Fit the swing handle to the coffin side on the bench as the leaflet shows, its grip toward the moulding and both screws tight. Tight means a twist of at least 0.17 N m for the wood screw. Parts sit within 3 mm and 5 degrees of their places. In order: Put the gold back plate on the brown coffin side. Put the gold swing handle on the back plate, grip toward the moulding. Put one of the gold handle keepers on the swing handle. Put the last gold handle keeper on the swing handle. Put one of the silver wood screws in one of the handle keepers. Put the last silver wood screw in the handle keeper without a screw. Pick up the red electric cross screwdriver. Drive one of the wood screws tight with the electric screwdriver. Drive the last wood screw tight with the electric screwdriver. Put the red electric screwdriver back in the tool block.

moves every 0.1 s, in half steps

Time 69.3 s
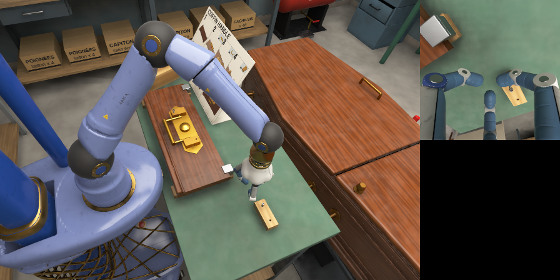C552 R539681347499600500580501440023t500480633i517509632m483510633e476579377

R550504441
R534504460
R516502482
hold
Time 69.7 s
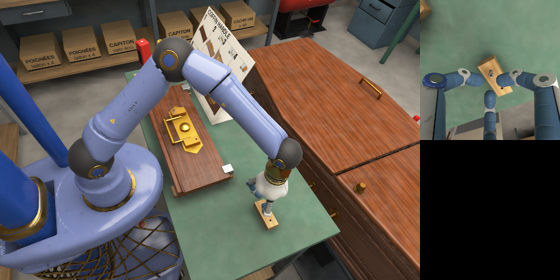C552 R547682338499600501580501440023t500480633i517509632m483510633e483584374

hold
hold
R500516500
R501534498
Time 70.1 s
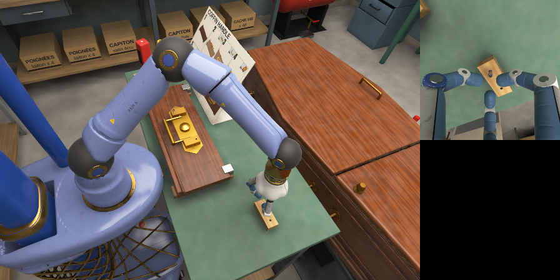C552 R547683338500600500580501440023t500480633i517509632m483510633e484584374

R501538498
R500530500
R500522500
R500518500
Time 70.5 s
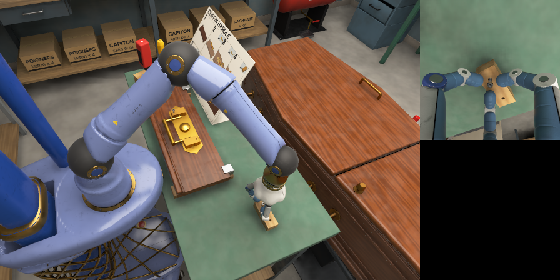C552 R547690338500600500580501440023t500480633i517509632m483510633e486587374

R500510500
hold
R500500500
hold
Rt500503500i498499500m503498500
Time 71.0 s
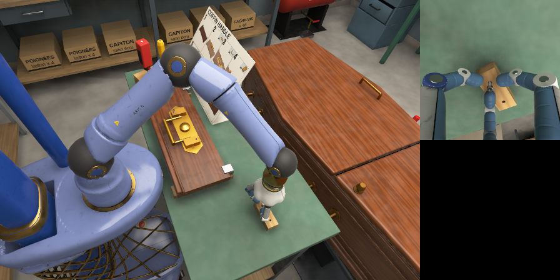C552 R547691338500600500580501440023t500480633i517509632m483510633e487588374

Rt500505500i496498500m505497500
Rt500505500
Rt500504500i496498500m505497499
Rt500504500i496498500m505497499
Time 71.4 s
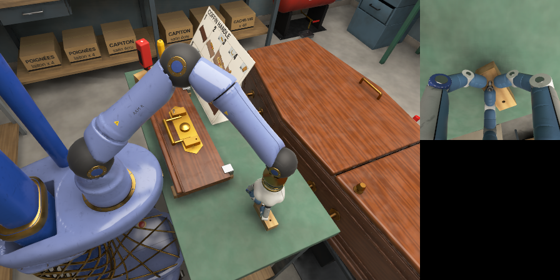C552 R547691338500600500580501440012t500486633i512507632m488507633e487588374

Rt500504500i496498500m505497500
Rt500504500i496498500m504498500
Rt500504500i496497500m504498500
Rt500501499i499499499m502499499
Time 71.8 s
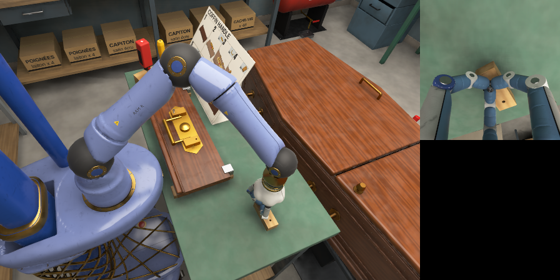C552 R547691338500600500580501440002t500491633i509505633m493504633e487588374

Rt500503498i496497497m505497497
hold
hold
R500486500i498499499m502499499
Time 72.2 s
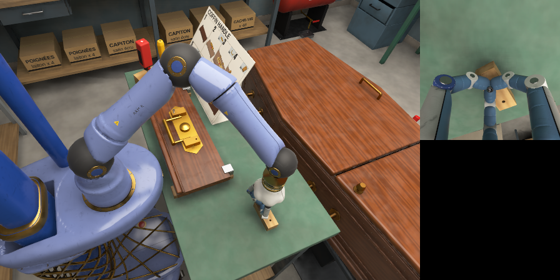C552 R547691338500600500580501440001t500491632i508504632m494503632e487588374

R500472500
R498464499
R500464500t500501499
R500462500
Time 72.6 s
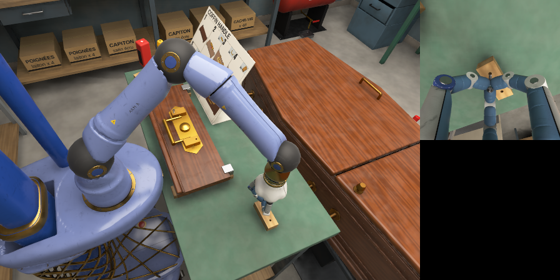C552 R547684338500600500580500440001t500491632i508505632m494503632e484585373

R500462500
R500474500
hold
hold
hold
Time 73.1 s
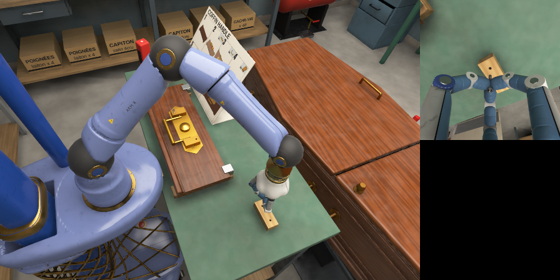C552 R547680338500600500580500440001t500491632i508505632m494503632e482583373

R478496522e481490519
R455494549
R436488570
R427488577t500502499i497498498m502498498
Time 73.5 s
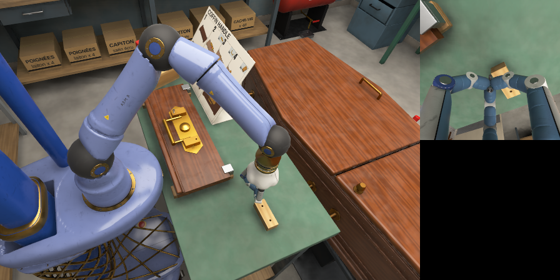C552 R539679346500600500580500440001t500491632i508505632m494503632e474578378

R423486584
R419486588t500503499m503498498
R420488586i497498498e415468517
R422490586e416474513
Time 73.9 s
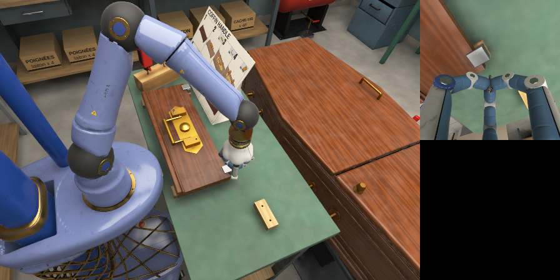C552 R523676364501600500580500440000t500491632i508504632m494503632e456569381

R422488586m503498497e419476504
R422486586
R421488584
R423492584
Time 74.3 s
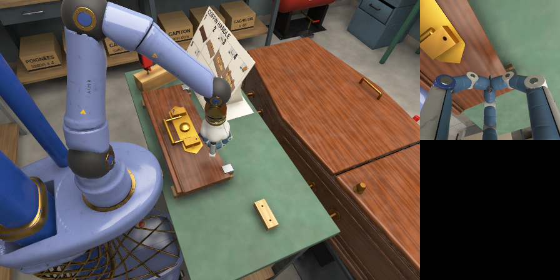C552 R506674381500600500580500440000t500491632i508504632m494503631e439564380

R426498579
R436506568
R459518542
R484524518
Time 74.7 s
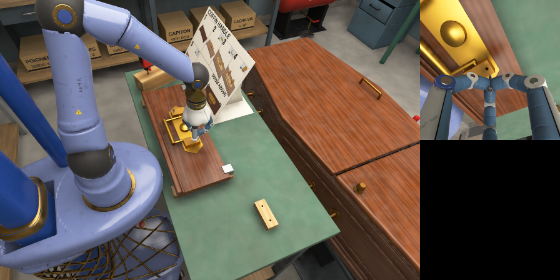C552 R493675395500600500580500440000t500491632i508504632m494503631e430563379

R497518503
Re501504511
hold
hold
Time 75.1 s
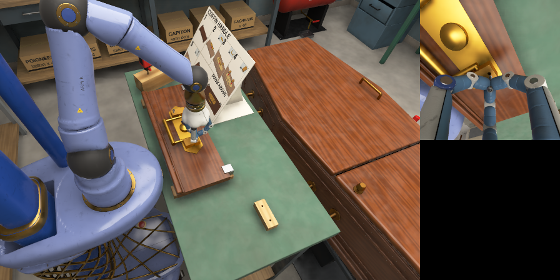C552 R493677395500600500580500440000t500491632i508504632m494503631e431564382

R499502502
R498504506
R498506506
R499508504t500502498m502499499
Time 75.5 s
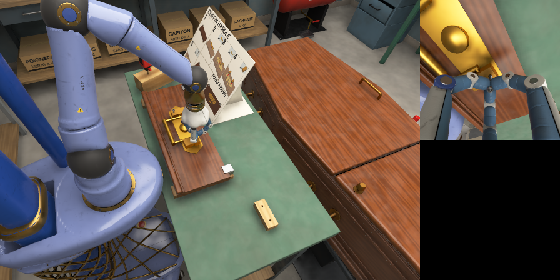C552 R493678396500600500580500440000t500491632i508504632m494503631e431564383

R500506500
hold
hold
hold
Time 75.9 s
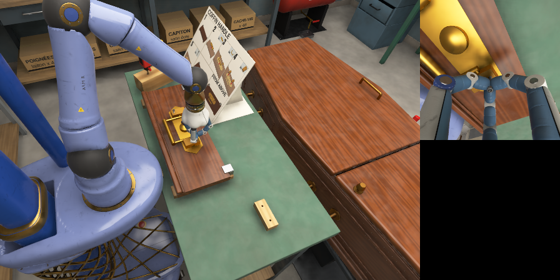C552 R493679396500600500580500440000t500491632i508504632m494503632e431565383

R500506500
R500512500
R500514500
R500512500
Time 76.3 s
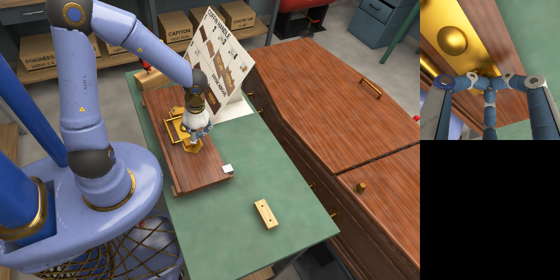C552 R493681396499600500580501440000t500491632i508504632m494503632e432565385

R500508500
hold
hold
hold
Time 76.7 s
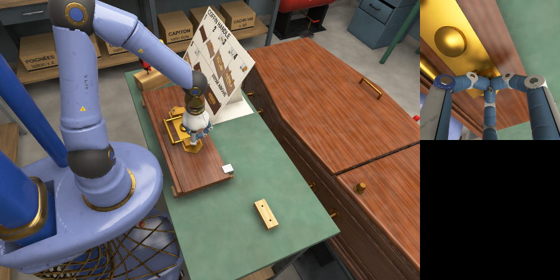C552 R493682396500600500580500440000t500491632i508504632m494503632e432566385

Rt500501499i498498499m501500500
Rt500500499i499500500m501500500
Rt500499500i501501500m499500500
Rt500498500i502501500m498501500
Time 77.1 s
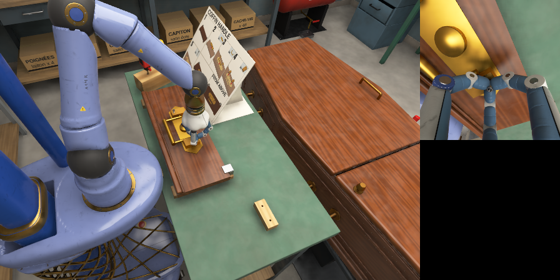C552 R493682396500600500580500440001t500490632i508505632m494503632e432566385

Rt500498500i502501500m498501500
Rt500497500i503501500m497502500
Rt500492500i507504500m491505500
Rt500492500i507504500m491505500
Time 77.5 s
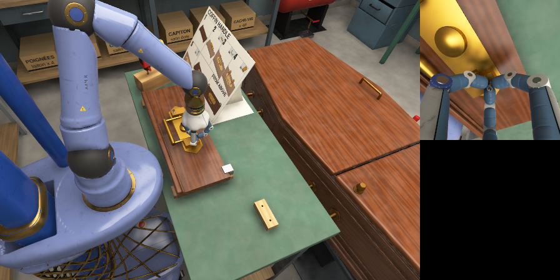C552 R493682396500600500580501440009t500486632i512507632m490505632e432566385

hold
hold
Rm499501501
hold
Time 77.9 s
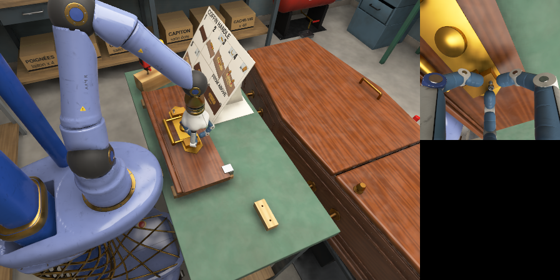C552 R493682396500600500580500440023t500480632i517510632m483509632e432566385

R500486500
R500464500
R493446517500502500500
R478440548500504500500
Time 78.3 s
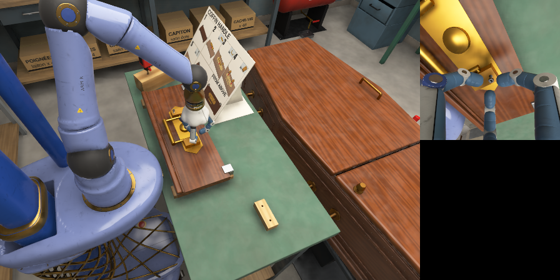C552 R492676398500600501579501439023t500480632i517510632m483510633e429564381

R466442575500504500500
R459446588499504502500e456504505
R458450592499506502500
R458454594500506500500
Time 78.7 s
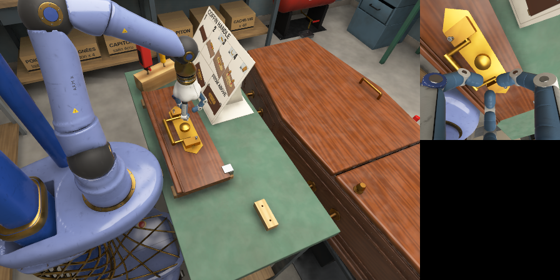C552 R485664414500600500577500436023t500480632i517510632m483510633e421564380

R456454593500506500500
R456454591501506503500
R456454591501508503500
R459454590502508501500
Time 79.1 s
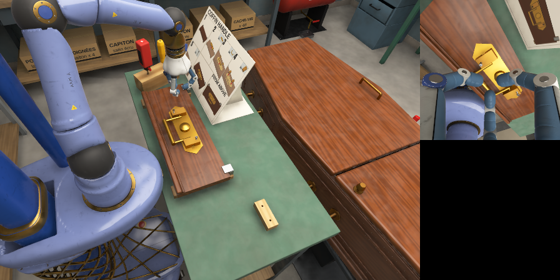C552 R476654433500600500574500433023t500480632i517510632m483510633e415567385

R459454590500506500500
R458454592499506502500e482528543
R456456591501506503500e485532546
R454458590502508501500
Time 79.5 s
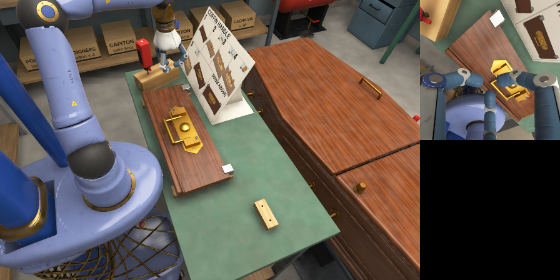C552 R467645452500600500571500429023t500480632i517510632m483510633e411572393

R449460587502508501500
R443464587502506501500
R434470582501504503500
R426476575501504503500
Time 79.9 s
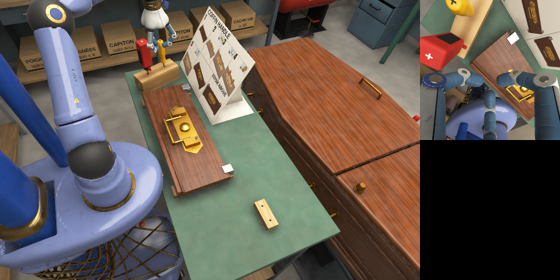C552 R455637470500600500568500426023t500480632i517510632m483510633e410579401

R426484562501504503500
R433492544502504501500
R454498527
hold
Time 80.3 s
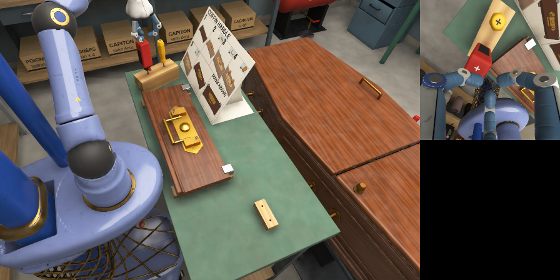C552 R441635479500600500566500425023t500480632i517510632m483510633e408583406

R497500503
hold
hold
Rt500497503i502501503m498502502
Rt500485511i514508511m486508511
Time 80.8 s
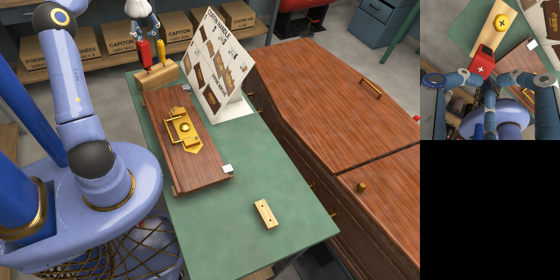C552 R441635480500600501566501425024t500480633i517510633m483510633e408583406

Rt500467516i533519517m467519516
Rt500452513i547527512m453527512
Rt500455504i541524503m459524503
Rt500469498
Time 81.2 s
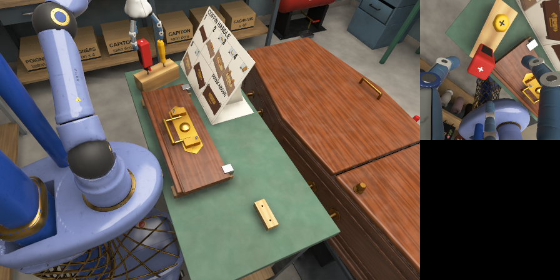C552 R441635480500600501566501425122t500433650i561535650m440535650e408583406

hold
Rm496502499
hold
R501512498t500510500i495497500m505497500
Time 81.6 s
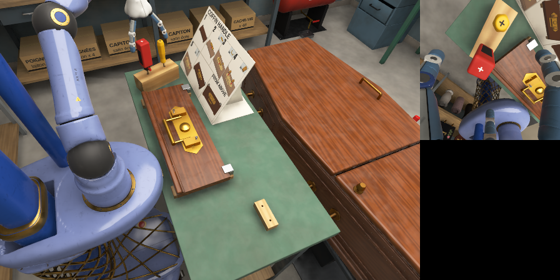C552 R441635480500600501566501425142t500418647i570541647m429541647e408583406

R501538496t500513500i490494500m511494500e485508501
R499560496t500512500i490494500e478512503
R499574497t500508499i491495499m509495499
R501574498t500505500i491495500m509494500
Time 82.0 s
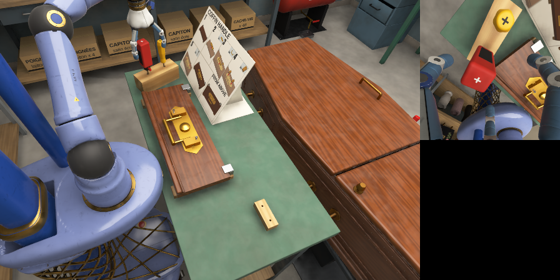C552 R441646479499600500566501425121t500432647i559534647m440535647e404585406

R500570500t500504500i491495500m510494500
R500556500t500505500i496497500m504497500
R498538499t500506500i496498500m504498500
R501520498t500499500i496497500m504498500
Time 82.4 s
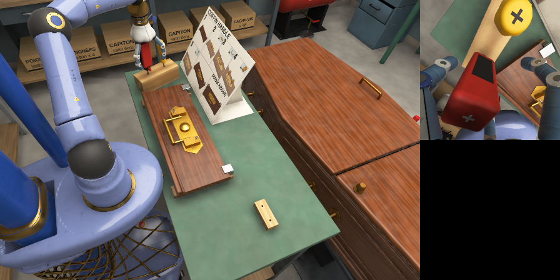C552 R441658479499600500566501425104t500439647i552530647m448530647e402588408

R501508498t500509501i482489499m519489499
Rt500501500i499500500m501500500
Rt500506500i496498500m504498500
Rt500499499i508505500m491505500
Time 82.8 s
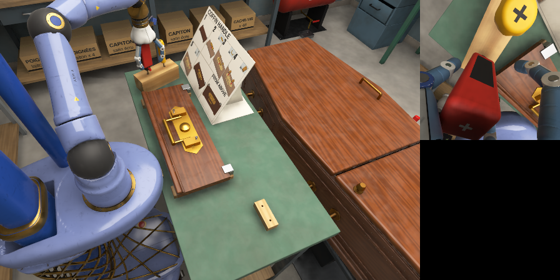C552 R441659479500600501566501425091t500443647i545526647m456526647e402588407

hold
Rt500503500i496498500m504497500
Rt500506500i496498500m504498500
hold
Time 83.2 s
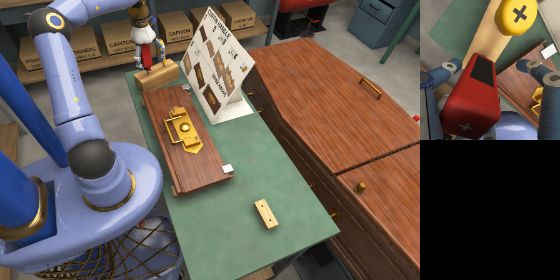C552 R441659479500600501566501425088t500446647i544526647m456525647e402588407

Rt500504500i496497500m504498500
Rt500504500i496497500m504498500
Rt500504500i496497500m504498500
Rt500505500i496498500m504497500
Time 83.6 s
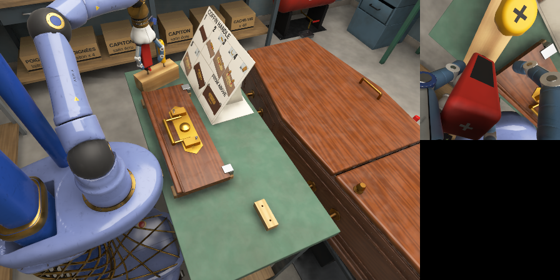C552 R441659479500600501566501425079t500451647i540523647m459524647e402588407

Rt500499500i496498500m504497500
Ri495498500m504497500
Rt500498500i495498500m505498500
Ri495497500m505498500
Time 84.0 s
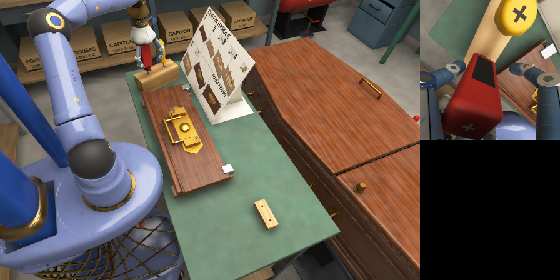C552 R441659479500600501566501425073t500450647i536521647m464521647e402588407

Ri496497500m505497500
Ri495497500m505497500
Ri495497500m505497500
Ri495497500m505497500
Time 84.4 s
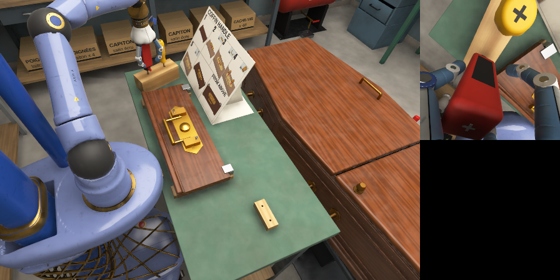C552 R441659479500600501566501425064t500450647i530518647m470518647e402588407

Ri495497500m505497500
Ri495497500m505497500
Ri495497500m505497500
Ri495497500m505497500
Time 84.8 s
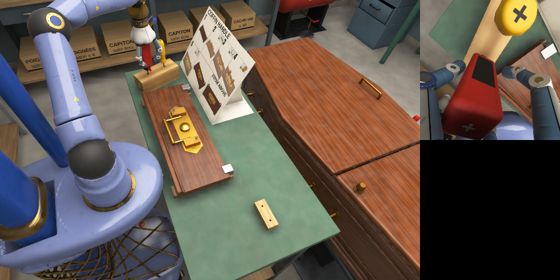C552 R441659479500600501566501425055t500450647i525514647m475514647e402588407

Ri495497500m505497500
Ri495497500m505497500
Ri495497500m505497500
Ri495497500m505497500
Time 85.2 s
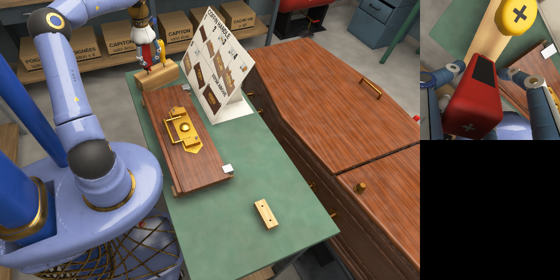C552 R441659479500600501566501425047t500450647i519511647m481511647e402588407

Ri495497500m505497500
Ri495497500m505497500
Ri495497500m505497500
Ri495497500m506497500
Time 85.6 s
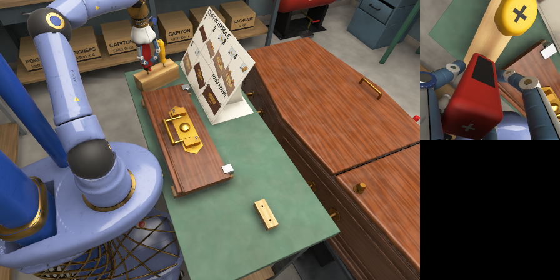C552 R441659479500600501566501425038t500450647i514508647m486508647e402588407

Ri495497500m506497500
Ri494497499m506496499
Ri494496499m506496499
Ri494496499m501499499
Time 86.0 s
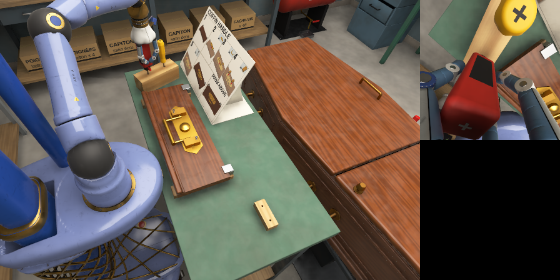C552 R441659479500600501566501425031t500449647i509506647m492505648e402588407

Rt500507499i493495495m508495495
Rt500519497i481488486m520488485
Rt500530492i471482473m530482473
Rt500532491i470481471m531481471
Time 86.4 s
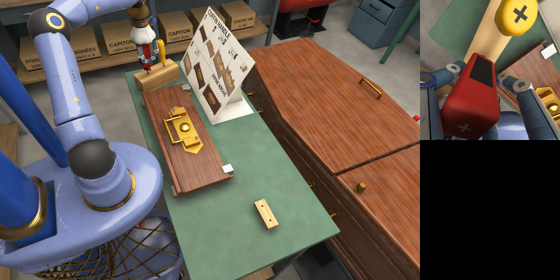C552 R441659479500600500566501425025t500452646i506504646m495504646e402588408

Rt500533491i469481471m531480472
hold
R500496500i469481470m530480472
Rt500532491
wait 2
R501476498
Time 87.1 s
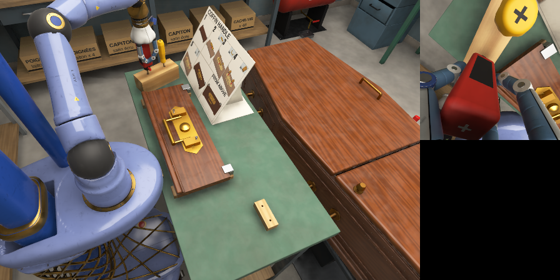C552 R441659479500600500566500425024t500453646i506504646m496504646e402588408

R501454498
R503436499
R502424501
R502424501m531481470e513490498
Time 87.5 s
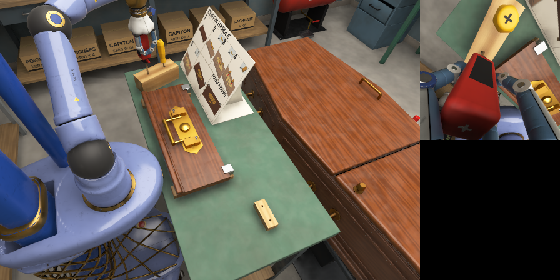C552 R441647479500600501566501425024t500453646i506504646m496504646e404585406

R501434498
R501462498
R501484498
hold
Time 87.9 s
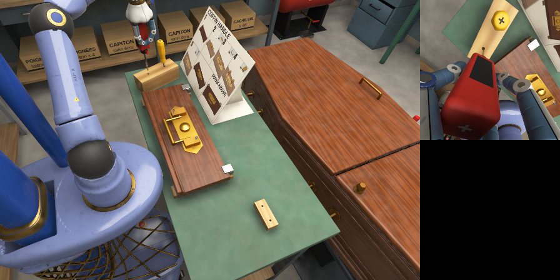C552 R441639479500600501566500425024t500453646i506504646m496504646e406584405

hold
R500498500
hold
R509496486
R523494461
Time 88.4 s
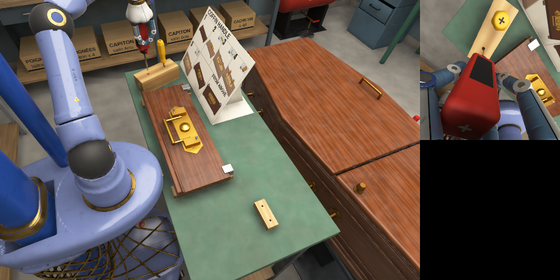C552 R442639478500600500566500425024t500453646i506504646m496504646e406583405

R537490436
R548486417
R553486406e502454442
R556484403
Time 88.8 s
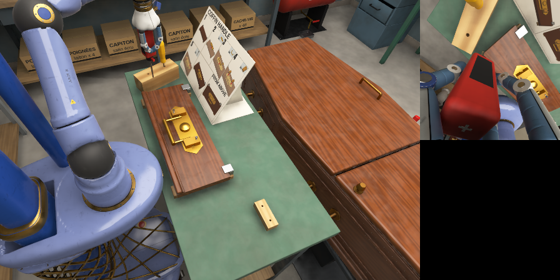C552 R451637463500600501566501425024t500453646i506504646m496504646e406574394

R556484403
R558484403
R556484403
R556486403
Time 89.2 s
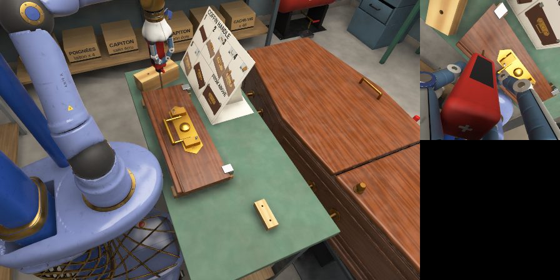C552 R463634443499600501566501425024t500453646i506504646m496504646e410565380

R555492408e525472443
R550498415
R537508436
R520518464
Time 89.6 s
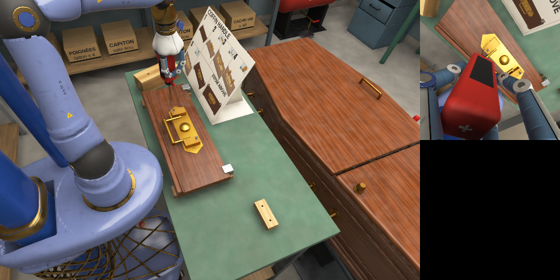C552 R473635426499600501566501425024t500453646i506504646m496504646e415560369

R508516488
R503506497
R501500498
hold
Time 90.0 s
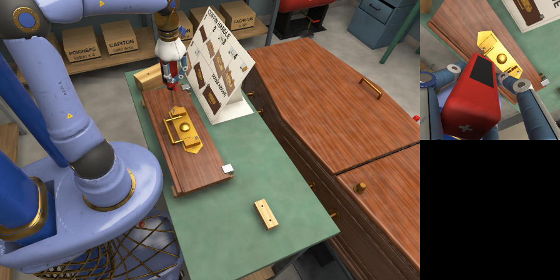C552 R474637424500600501566501425024t500453646i506504646m496504646e415560369

hold
hold
R500510500
R500522500
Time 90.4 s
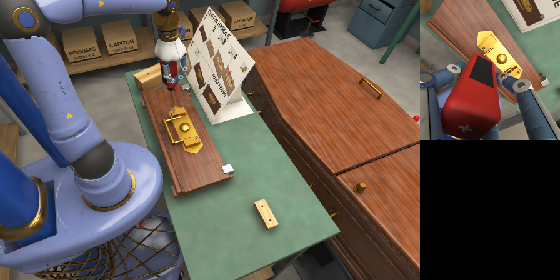C552 R474638424500600500566500425024t500453646i506504646m496504646e415560369

R500522500
R500512500
R500508500
R500508500
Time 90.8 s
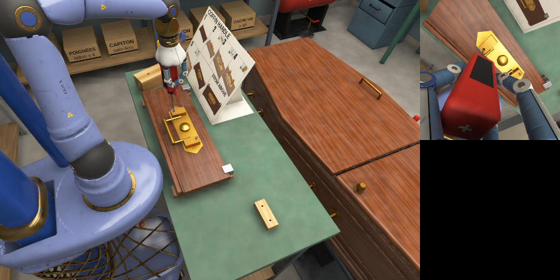C552 R474642424500600500566500425024t500453646i506504646m496504646e415561371

R500506500
R498508499
R498510499
R498510499
